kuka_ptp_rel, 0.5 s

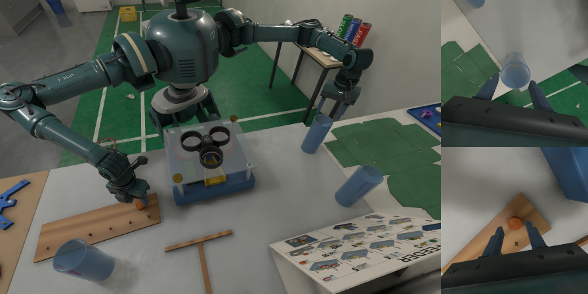R joints 60 92 -82 118 -100 70 78, 316 -427 51, 0 0 -100, 77 63 0, 46. L joints 93 46 -87 79 91 -96 -37, 538 292 207, 0 0 -100, -94 -34 0, 62. Torso joints 353. Base. Camera 730 -407 693, -50 42 -76, 64 77 1

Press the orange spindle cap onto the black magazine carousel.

R: PTP_REL {A1 -2.00, A2 -1.69, A3 -1.41, A4 -1.68, A5 -1.93, A6 -2.91, A7 0.63}
